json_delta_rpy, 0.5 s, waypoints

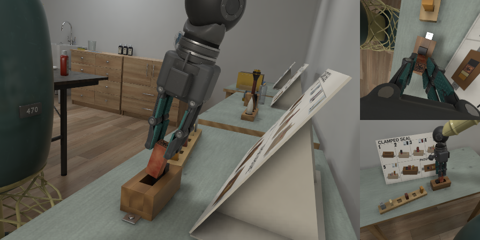R 557 -56 118, -23 2 -97, 97 -6 -23, 25. Camera 698 -461 274, -27 92 -26, 94 31 11

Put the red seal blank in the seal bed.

{"arm": {"position": {"x": 2.5, "y": 0.9, "z": -7.0}, "rotation": {"roll": -0.1, "pitch": -1.3, "yaw": 0.0}, "grip": 0.14}}
